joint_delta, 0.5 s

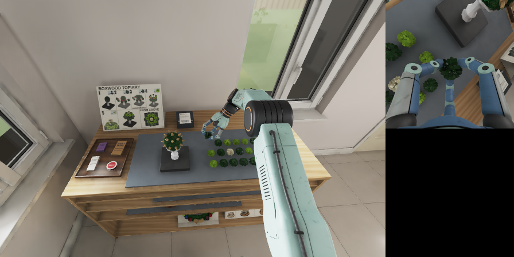R joints 22 54 57 35 75 -41, 605 -114 915, 4 52 -85, 99 8 10, 33, tips 0 -22 146, 22 13 146, -22 13 146. Torso joints 269. Base. Head -20 42. Camera 52 181 1526, 70 -25 -67, -34 -94 0

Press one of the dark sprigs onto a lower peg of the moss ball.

R541509555676580444485t500523489i469483481m529485483 B500500500 E501500
